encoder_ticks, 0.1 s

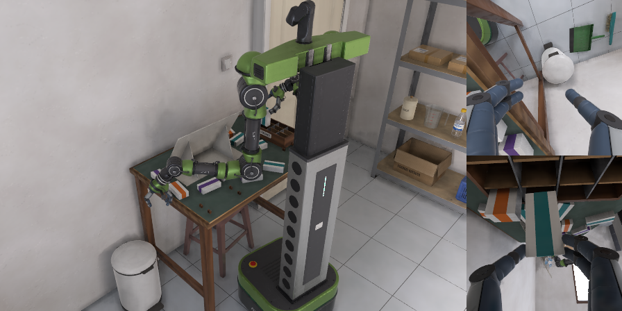R joints 26 13 98 -119 91 -6, 531 -235 991, -13 77 -63, -98 -20 -4, 49, tips 0 -32 144, 12 34 146, -12 34 147. L joints 61 -5 106 -4 -55 -162, 309 596 829, 17 3 -98, 26 96 7, 65, tips 0 42 146, 12 -40 146, -12 -40 147. Torso joints 657. Base. Camera -1218 1221 2168, 68 -48 -55, -57 -82 0
2345,2198,3159,699,3079,1976,49,0,-32,144,12,34,146,-12,34,147,2736,1986,3248,2006,1421,210,65,0,42,146,12,-40,146,-12,-40,147,657,0,0,2048

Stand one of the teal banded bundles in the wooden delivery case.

2356,2178,3146,728,3047,1951,34,0,-6,136,12,10,140,-12,9,140,2737,1986,3249,2006,1421,209,66,0,42,146,12,-41,146,-12,-40,147,657,0,0,2048
